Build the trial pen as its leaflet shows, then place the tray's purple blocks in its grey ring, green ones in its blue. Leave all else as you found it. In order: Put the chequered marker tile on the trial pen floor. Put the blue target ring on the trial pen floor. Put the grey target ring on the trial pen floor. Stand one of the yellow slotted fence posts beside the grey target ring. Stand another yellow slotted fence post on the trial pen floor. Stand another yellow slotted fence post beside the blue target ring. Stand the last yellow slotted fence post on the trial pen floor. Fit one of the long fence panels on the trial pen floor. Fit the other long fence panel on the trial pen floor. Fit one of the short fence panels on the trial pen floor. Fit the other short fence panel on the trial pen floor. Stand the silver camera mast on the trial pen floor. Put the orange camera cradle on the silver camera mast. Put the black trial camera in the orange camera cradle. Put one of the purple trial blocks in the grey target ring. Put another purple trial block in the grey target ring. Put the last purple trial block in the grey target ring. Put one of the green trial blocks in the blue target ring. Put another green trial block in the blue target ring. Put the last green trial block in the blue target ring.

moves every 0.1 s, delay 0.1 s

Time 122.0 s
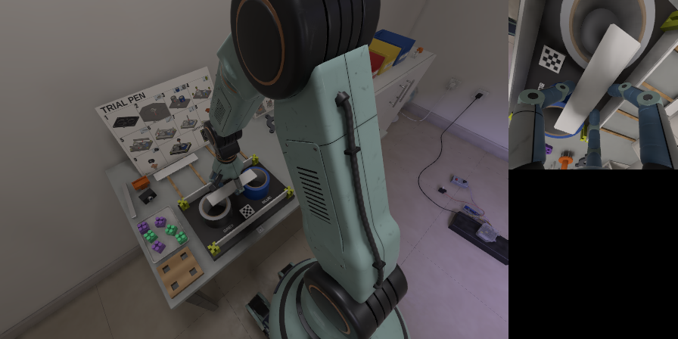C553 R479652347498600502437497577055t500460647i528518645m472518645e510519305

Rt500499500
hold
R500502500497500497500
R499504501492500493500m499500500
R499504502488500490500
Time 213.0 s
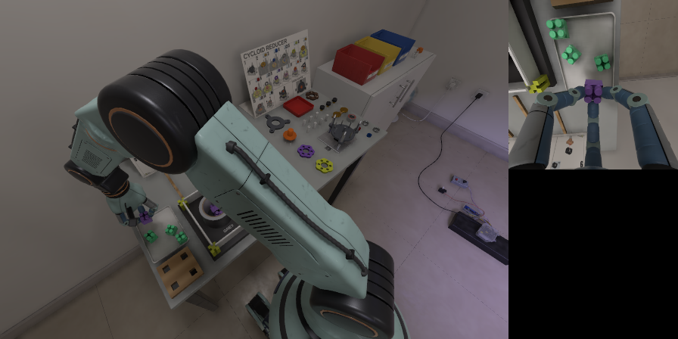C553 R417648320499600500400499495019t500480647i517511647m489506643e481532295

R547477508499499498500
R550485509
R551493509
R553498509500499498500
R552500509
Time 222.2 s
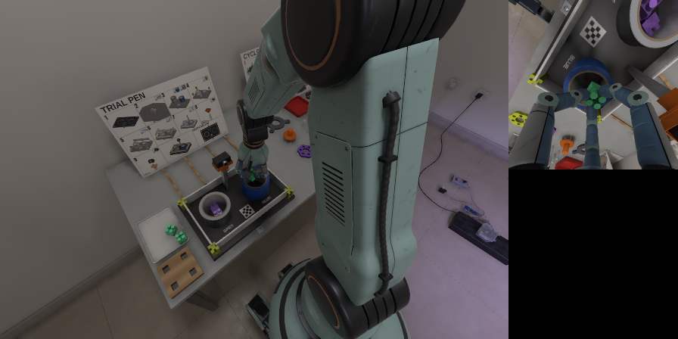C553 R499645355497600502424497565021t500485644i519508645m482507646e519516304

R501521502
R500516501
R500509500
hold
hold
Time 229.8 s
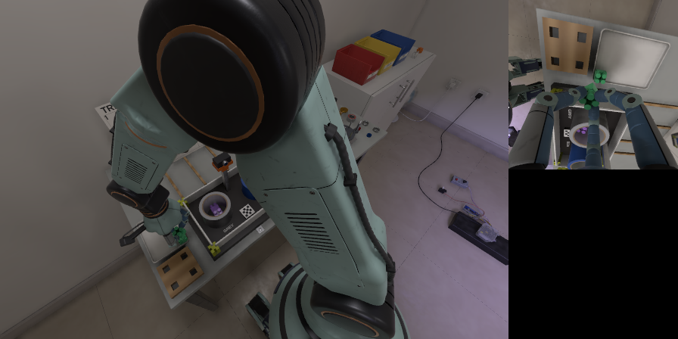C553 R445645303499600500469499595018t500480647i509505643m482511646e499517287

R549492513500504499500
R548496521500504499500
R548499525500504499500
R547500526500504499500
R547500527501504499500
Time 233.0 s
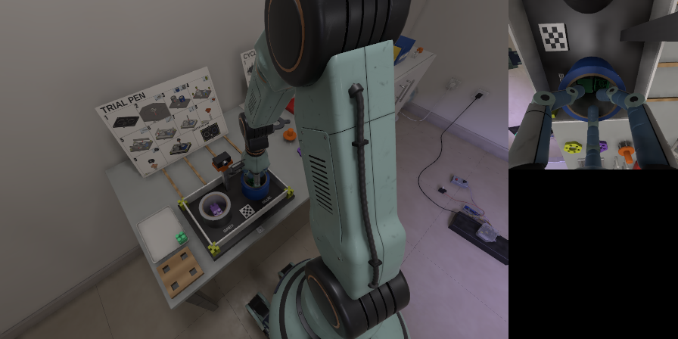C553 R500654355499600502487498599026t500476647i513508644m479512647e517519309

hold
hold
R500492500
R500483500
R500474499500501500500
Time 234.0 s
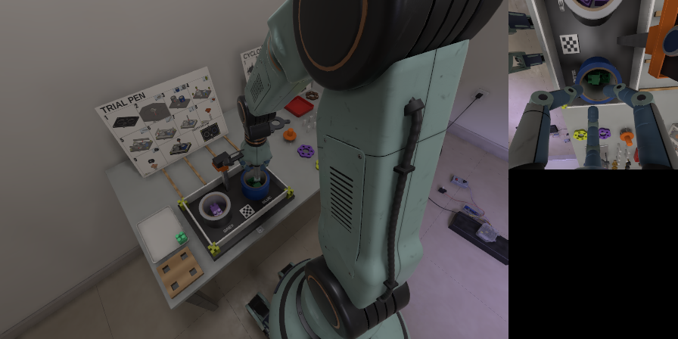C553 R500637349499600502492498600036t500474647i522513646m477513647e523511294

R475493460499517500500
R468496463498518500500
R464499467499518500500
R462500469499518501500
R461500469499518501500
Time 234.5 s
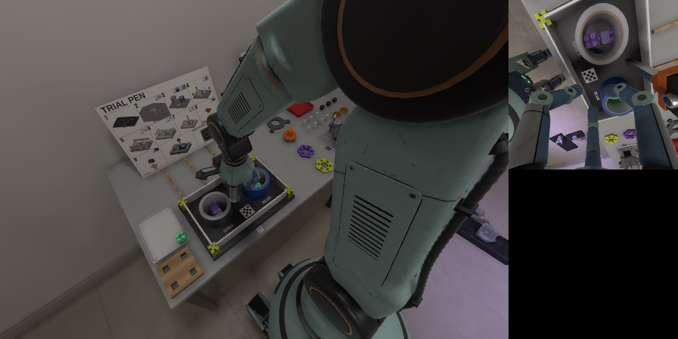C553 R484634327500600502526498597037t500473647i523513646m477513647e524508282

R460501470499518501500
R460501470499518501500
R459502470499518501500
R458505472499518501500
R457509476499518501500
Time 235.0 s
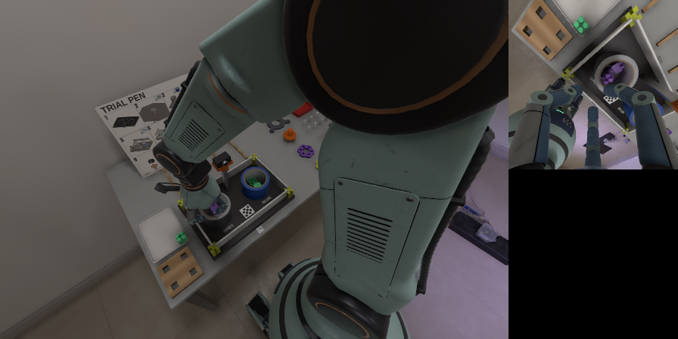C553 R463634311501600501557499582037t500473647i523513646m477513647e515510283

R456517484499516501500
R456525491499514501500
R462533500499511501500
R469537505499508501500
R481537505500505501500
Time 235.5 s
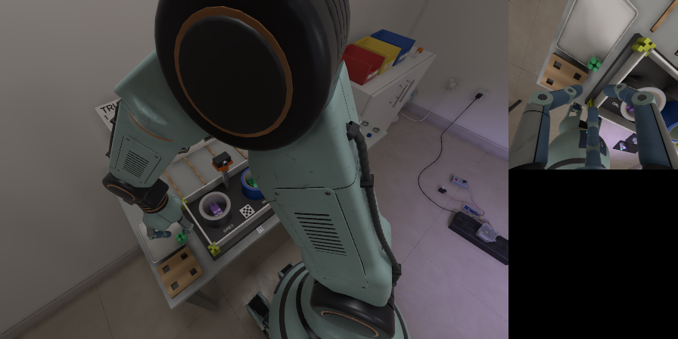C553 R442646305501600500576499565037t500473647i523513646m477513647e494520289

R491533502
R497526501
R499517500
R500509500500500501500
R500503500
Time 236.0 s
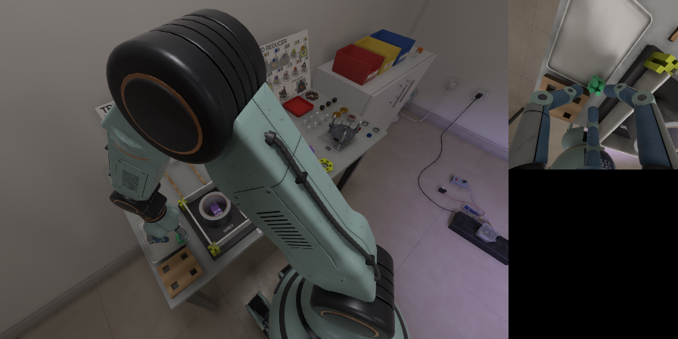C553 R438659306501600500578500563037t500473647i523513646m477513647e486527292

hold
hold
hold
R500509500
R500518500
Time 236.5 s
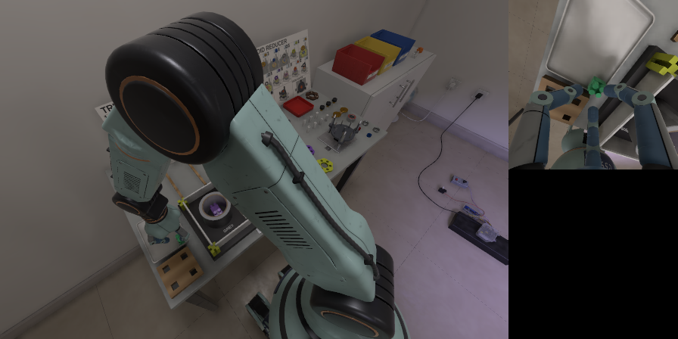C553 R438660306500600500578500563037t500473647i523513646m477513647e486527292

R500520500
R500517500
R501510500
hold
hold
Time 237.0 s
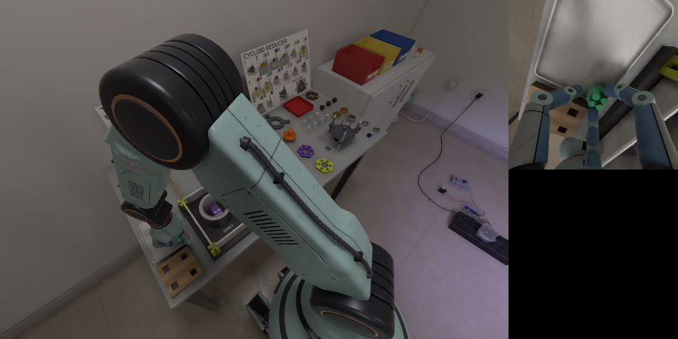C553 R438668306500600500578500563037t500473647i523513646m477513647e481532294

Rt500506500i496497500m505497500
Rt500512500i491494500m511494500
Ri491494500m510495500
Rt500502499i497498499m504498498
Rt500501497i493498496m507498495
Ri493498495m507498495
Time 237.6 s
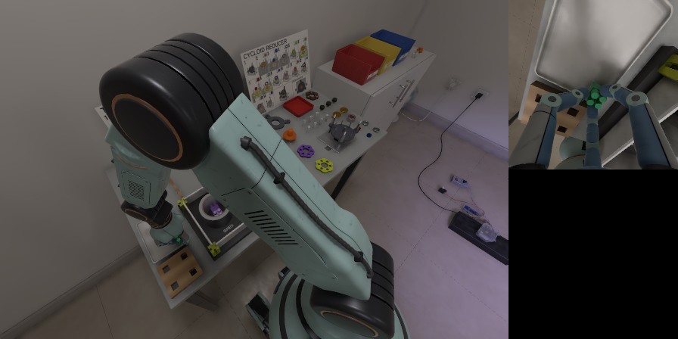C553 R438668306500600500578500563023t500483646i519509647m482509647e481532294

hold
hold
hold
Ri493499498
hold
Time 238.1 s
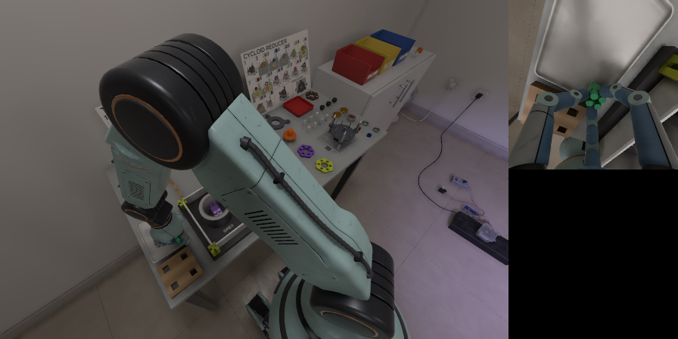C553 R438668306500600500578500563021t500484644i519508645m482508645e481532294

hold
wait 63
R500499500
R500493500
R501484501
R506473502499501500500
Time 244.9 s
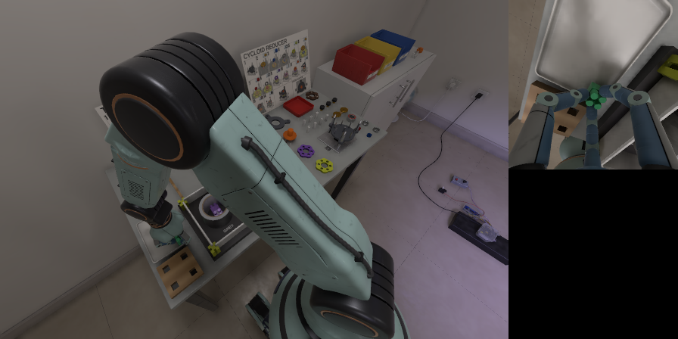C553 R438666306500600500578500563021t500484644i519508645m482508645e483530293

R514466503499502500500
R526465506500503500500
R535466508500504500500
R540468509500505499500
R541470511500505499500
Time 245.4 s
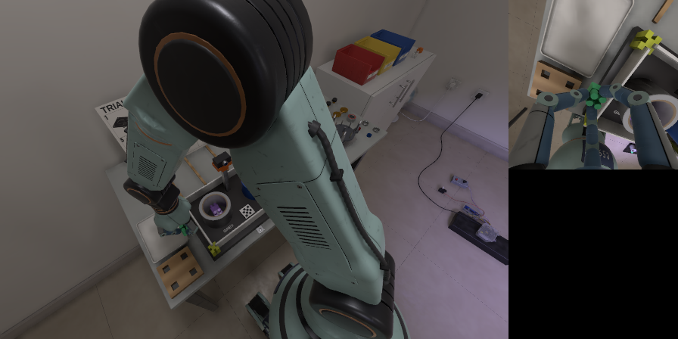C553 R450648309499600500581501558021t500484644i519508645m482508645e502516289

R542474514500505499500
R544479518500506498500
R545485524500506498500
R543491528500506499500
R541497533500507499500
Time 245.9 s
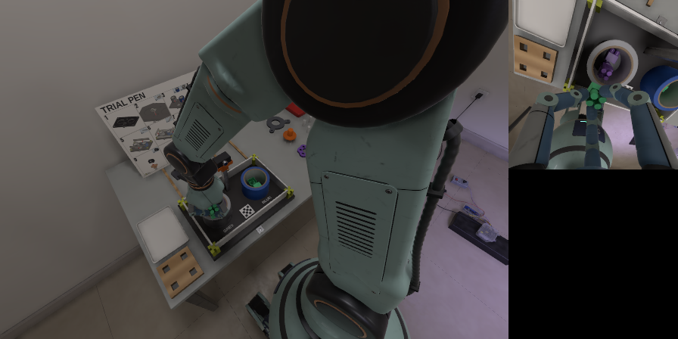C553 R474637319499600500587501549021t500484644i519508645m482508645e520509285

R538502537501507498500
R534505540501506498500
R530507543501506499500
R528508545501506499500
R525510545501506498500
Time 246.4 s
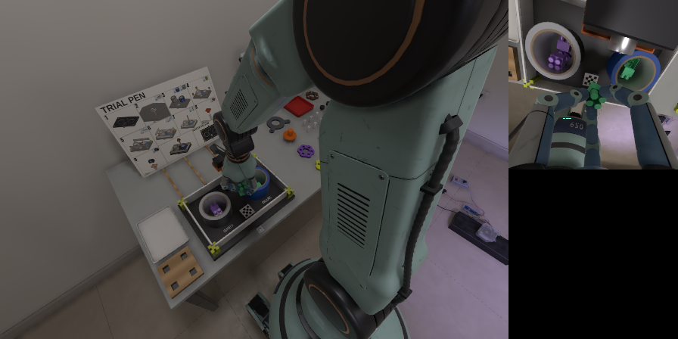C553 R492639340500600500592500539021t500484644i519508645m482508645e521511293

R520515538501505499500
R514521528501503499500
R508524516
R502524506
R500521502
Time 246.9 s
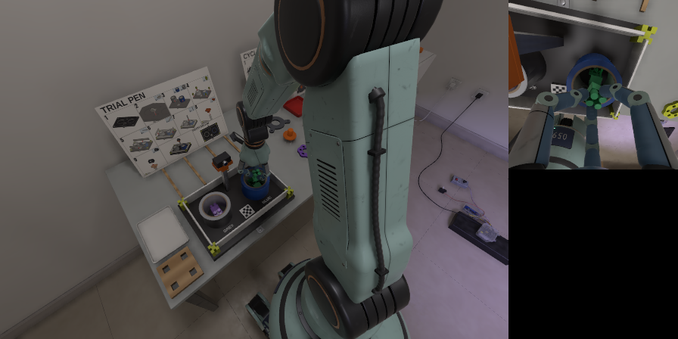C553 R500648355501600500594499533021t500484644i519508645m482508645e518518306

R500516500
R501509500500501500500
R500503500
hold
hold
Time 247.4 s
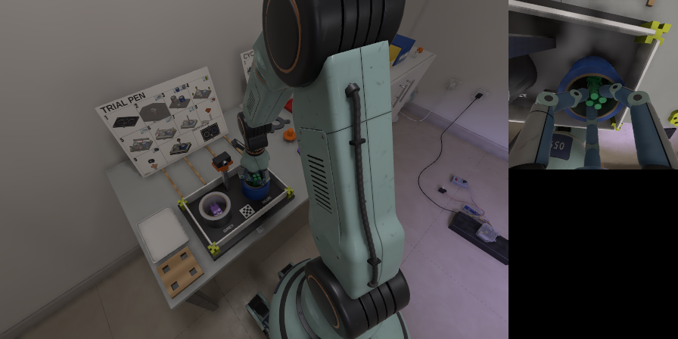C553 R500654355502600500595498532021t500484644i519508645m482508645e516520310

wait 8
Rt500498501i496500499m504501499
Rt500494502i499502500m500503500
Rt500493503i501504501m498504501
hold
Rt500497501i501503501m499503501
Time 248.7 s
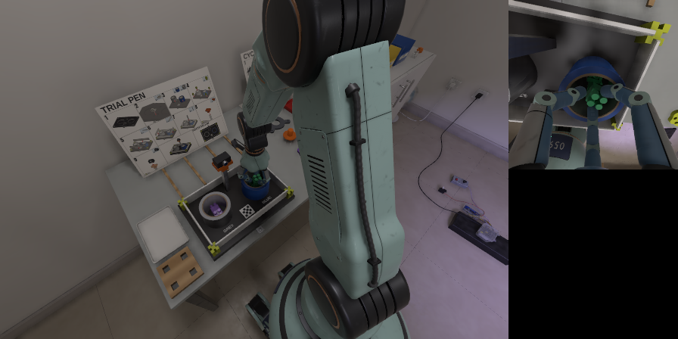C553 R500654355502600500595498532029t500478647i520511646m480511646e516520310

hold
Rm500501500
hold
R500498500m500499500
R500492500
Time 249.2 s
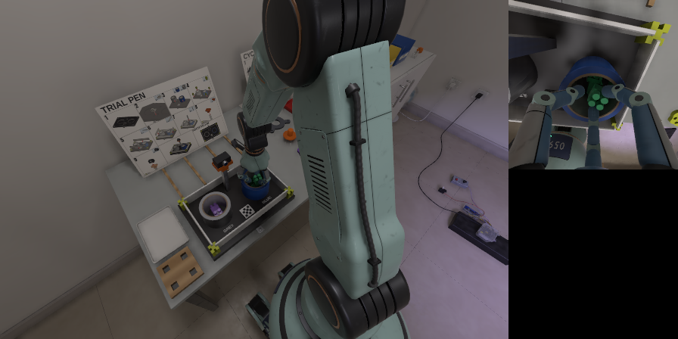C553 R500653355502600500595498532031t500477647i520512647m480512647e517520309

R502484500
R505474499i500499500
R511467497t500492500i507503500m493504500
R521465494t500480500i517509500m483510500
R530466491t500482500
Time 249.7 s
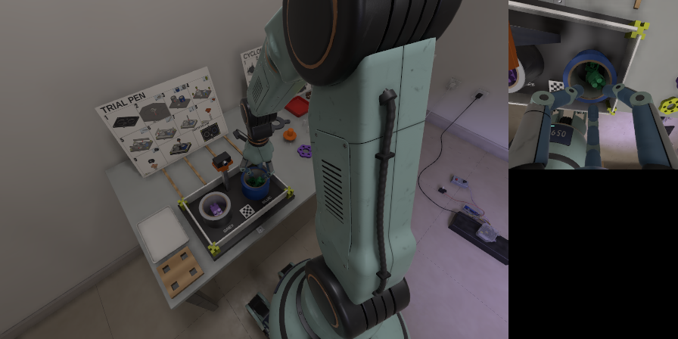C553 R505640354501600501595499532045t500468647i526515647m474515647e523513298

R534467491
R534469491
R531471492
R527476492
R521485494
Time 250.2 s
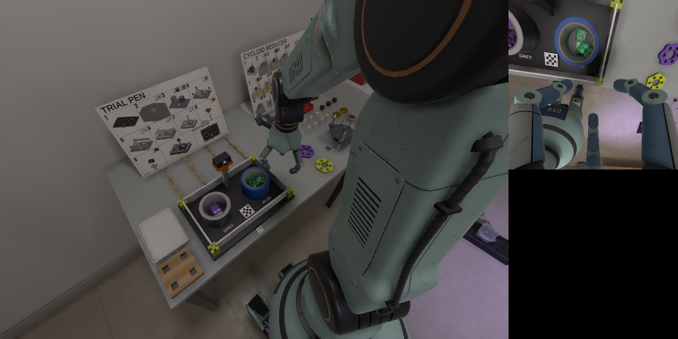C553 R522623349501600501595499532070t500457647i537521647m463521647e530507282

R515494496
R509503498
R504508499
R501507500
hold
